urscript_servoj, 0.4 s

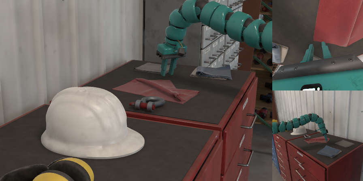R joints 95 31 -16 4 -4 -31 19, 334 -895 37, 4 -28 -96, 99 14 0, 28. Torso joints 870. Camera 1074 579 458, -36 -89 -29, -93 38 1
servoj([1.6593, 0.5427, -0.2806, 0.0677, -0.0631, -0.5401, 0.3255])
rq_move(190)
set_torso([0.870])

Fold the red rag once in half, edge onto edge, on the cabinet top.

servoj([1.6899, 0.5223, -0.3007, 0.0803, -0.0947, -0.5399, 0.3172])
rq_move(199)
